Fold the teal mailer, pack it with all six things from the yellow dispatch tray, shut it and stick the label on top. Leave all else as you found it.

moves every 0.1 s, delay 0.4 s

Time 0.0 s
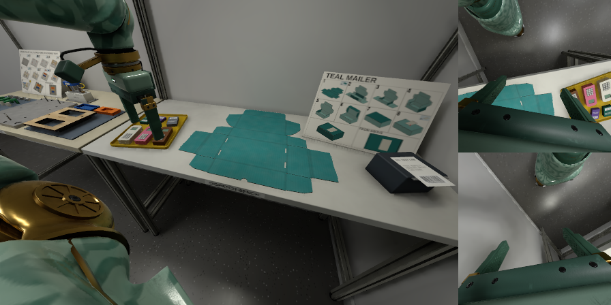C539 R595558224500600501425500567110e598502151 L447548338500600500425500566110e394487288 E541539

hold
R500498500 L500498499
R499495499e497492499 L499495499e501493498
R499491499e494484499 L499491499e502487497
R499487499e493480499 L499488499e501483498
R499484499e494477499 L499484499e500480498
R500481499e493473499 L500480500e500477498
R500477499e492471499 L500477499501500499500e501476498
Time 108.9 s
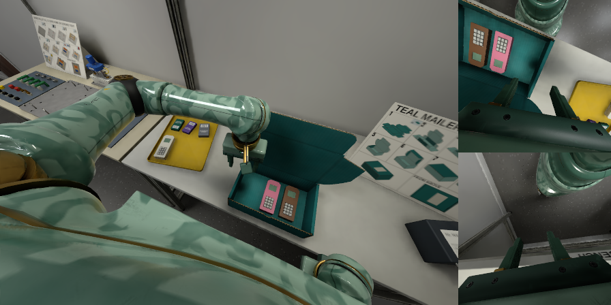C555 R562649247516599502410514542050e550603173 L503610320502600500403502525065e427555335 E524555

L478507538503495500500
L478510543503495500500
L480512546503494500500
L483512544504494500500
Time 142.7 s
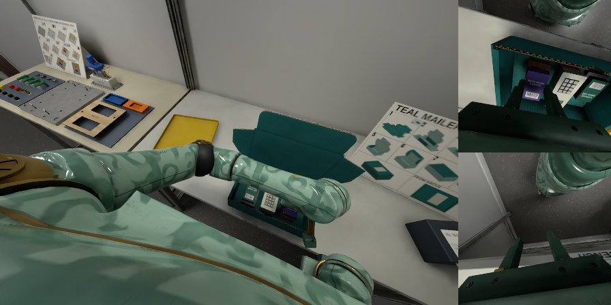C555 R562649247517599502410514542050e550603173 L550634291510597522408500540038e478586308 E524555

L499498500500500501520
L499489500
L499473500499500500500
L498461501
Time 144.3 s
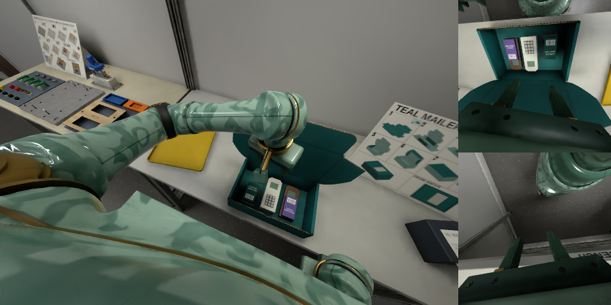C555 R562649247516599502410514542050e550603173 L526593313523597510428510569058e448568332 E524555

L485487531501524484500e482527483
L489491531503525483500e493528481
L490496534505525483500e502526482
L489500538506524482500e508522485
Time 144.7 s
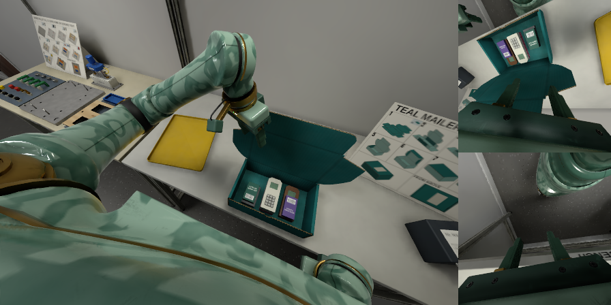C555 R562649247517599502410514542050e550603173 L514581327536593500453518586058e433572329 E524555

L488504543506523482500
L488506547507523482500e511502500
L488508549508523483500e509490509
L489507546508520484500e507482514
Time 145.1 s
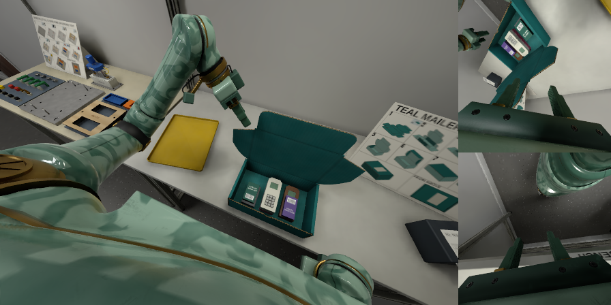C555 R562649247517599502410514542050e550603174 L509578342557581485494522597058e433583322 E524555

L493504529506512489500e504486510
L497502509
hold
hold
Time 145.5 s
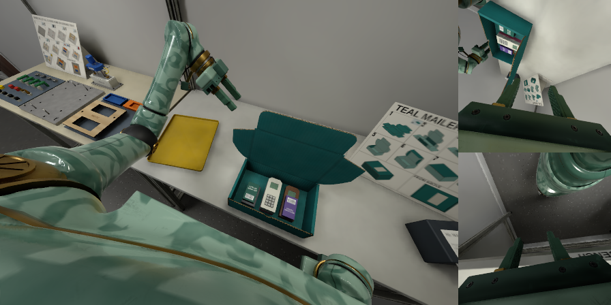C555 R562649247517599502410514542050e550603173 L504581362568566469534509594058e437579325 E524555

B499500500
B491497500
B478493500
B465489499
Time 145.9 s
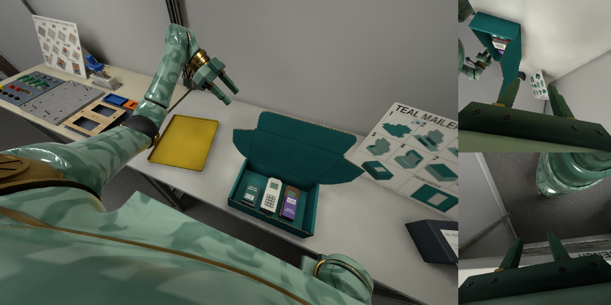C555 R562649247517599502410514542050e550603174 L503582367570563467540503591058e437579326 E524555

L499496495 B458486499
B459487500
B466489500
B479493500
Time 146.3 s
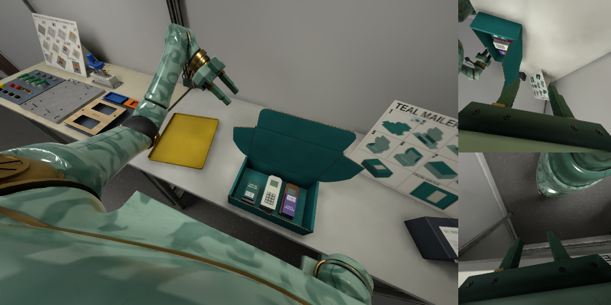C555 R562649246516599502410514542050e550603170 L502582366570563467540504592058e437579322 E524555

hold
hold
hold
hold
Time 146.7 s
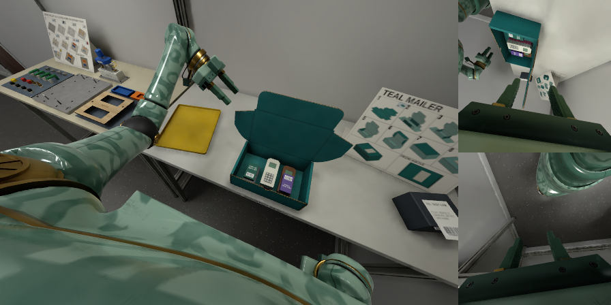C555 R562649247517599503410514542050e550603174 L503581367570563467540503592058e437579326 E524555

hold
hold
hold
hold
